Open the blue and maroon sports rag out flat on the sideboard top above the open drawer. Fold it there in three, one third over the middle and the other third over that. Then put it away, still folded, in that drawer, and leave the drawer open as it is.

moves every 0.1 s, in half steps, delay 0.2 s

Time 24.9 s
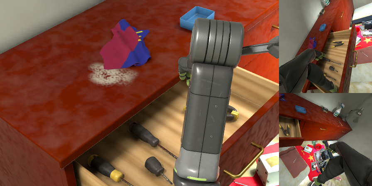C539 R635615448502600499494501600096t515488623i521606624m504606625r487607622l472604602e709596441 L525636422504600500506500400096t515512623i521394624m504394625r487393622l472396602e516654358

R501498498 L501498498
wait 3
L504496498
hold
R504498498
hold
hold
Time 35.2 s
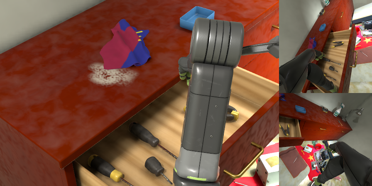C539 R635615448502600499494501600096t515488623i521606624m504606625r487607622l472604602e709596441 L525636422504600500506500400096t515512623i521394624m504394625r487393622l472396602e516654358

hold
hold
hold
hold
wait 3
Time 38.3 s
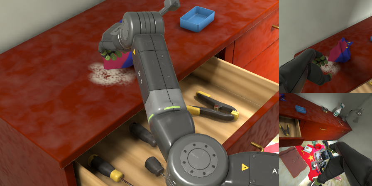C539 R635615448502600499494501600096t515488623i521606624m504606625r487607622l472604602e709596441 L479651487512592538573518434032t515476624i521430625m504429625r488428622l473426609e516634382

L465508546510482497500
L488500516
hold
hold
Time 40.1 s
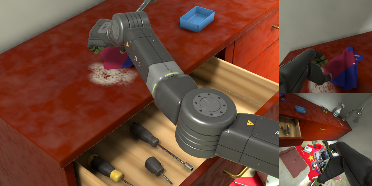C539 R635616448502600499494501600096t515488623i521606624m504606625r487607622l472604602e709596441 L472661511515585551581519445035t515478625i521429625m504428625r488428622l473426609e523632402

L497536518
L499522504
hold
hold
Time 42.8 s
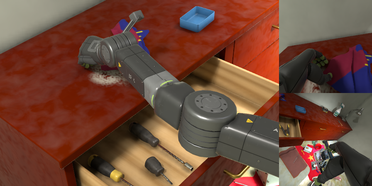C539 R635615448502600499494501600096t515488623i521606624m504606625r487607622l472604602e709595441 L460670506510582556587520455034t517477624i521429625m504428625r488428622l473426609e522636402

L455498440500482500500
L457498437500484500500
L465498433500484500500
L473498429500482500500t497501501
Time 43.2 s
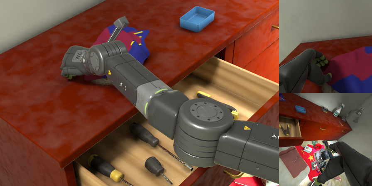C539 R635615448502600499494501600096t515488623i521606624m504606625r487607622l472604602e709595441 L450670495503582557592520466034t516477624i521429625m504428625r488428622l473426609e519636395

L486498423500482500500
L497498422500482500500
L510500424499484502500
L525500431499484502500t497502500
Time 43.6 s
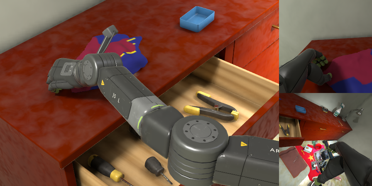C539 R635615448502600499494501600096t515488623i521606624m504606625r487607622l472604602e709595441 L444670483497582557595520476034t515477625i521429625m504428625r488428622l473426609e517637385

L542500439500484500500t497503500
L553498447498482499500
L549498462498486499500t496505500
L539498475500490500500
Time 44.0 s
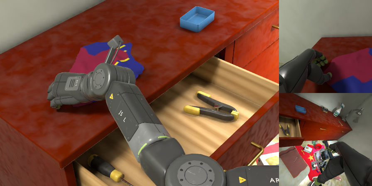C539 R635615448502600499494501600096t515488623i521606624m504606625r487607622l472604602e709596441 L448670468490582556597521488032t516475624i521429625m504428625r488428622l473426609e515645369

L524500485t497505500
hold
hold
Lt498505500
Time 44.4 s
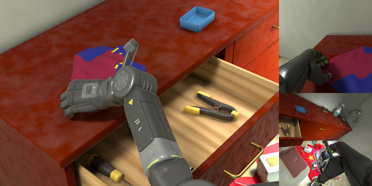C539 R635615448502600499494501600096t515488623i521606624m504606625r487607622l472604602e709596441 L455670462485582555598521496033t515477624i521429625m504428625r488428622l473426609e515649362

hold
L503490500497502500500t498506501
L505478504494506501500
L509468512492512501500
L510468520486520502500t501498500
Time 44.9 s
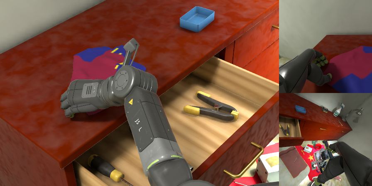C539 R635615448502600499494501600096t515488623i521606624m504606625r487607622l472604602e709596441 L455668462486583554598520494038t513481625i521429625m504428625r488428622l473426609e515649363

L512472524480526503500t502496500
L512478527478528503500
L513484525478528503500
L513488525479528501500
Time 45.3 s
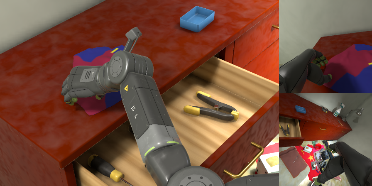C539 R635615448502600499494501600096t515488623i521606624m504606625r487607622l472604602e709595441 L457664467493589545595519476036t514479625i521429625m504428625r488428622l473426609e515644368

L513494523479528501500
L513496525478528503500
L513498525478526503500
L515498527479526501500
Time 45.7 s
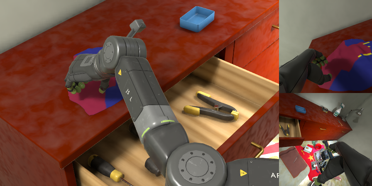C539 R635615448502600499494501600096t515488623i521606624m504606625r487607622l472604602e709595441 L460663472500595530588515454035t515478625i521429625m504428625r488428622l473426609e515639376

L513498525479528501500
L513498525479528504500
L513496525479528504500
L515498524478526503500
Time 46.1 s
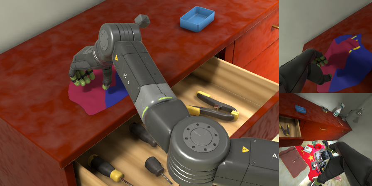C539 R635615448502600499494501600096t515488623i521606624m504606625r487607622l472604602e709595441 L462664477503599517578508438035t515478625i521429625m504428625r488428622l473426609e517634383

L511498519482520501500
L508496509492512501500
hold
hold
